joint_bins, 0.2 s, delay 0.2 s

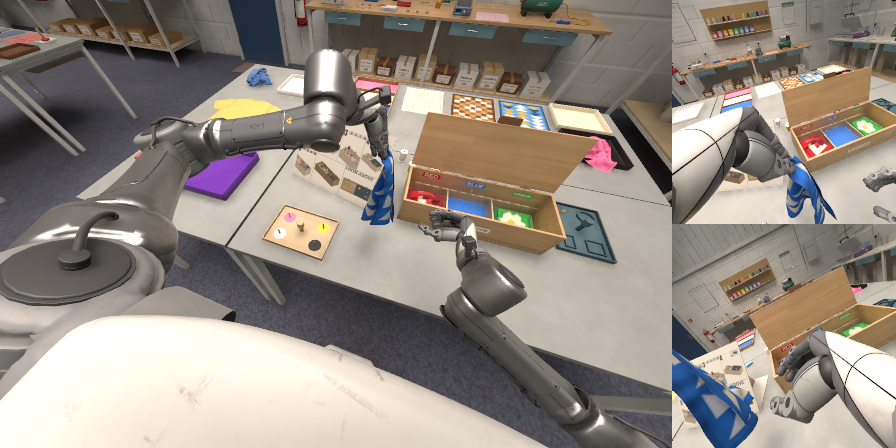R joints 12 39 -49 131 -17 -58 127, 541 -88 256, 43 75 -50, 87 -49 0, 32, tips 15 27 134, 24 75 136, 6 74 135, -12 75 132. L joints 56 52 -48 131 48 -80 91, 601 74 398, 0 -42 -91, -100 0 0, 0, tips 17 -42 135, 19 -54 135, 6 -49 135, -11 -52 132. Torso joints 856. Base. Head 20 54. Camera 123 25 744, 54 20 -82, 34 -94 0

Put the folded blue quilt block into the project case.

121 102 121 118 95 109 135 79 128 128 128 128 128 128 128 128 128 128 128 128 128 128 128 128 128 128 128 0 128 128 128 128 128 128 128 128 128 128 128 128 128 128 128 128 128 128
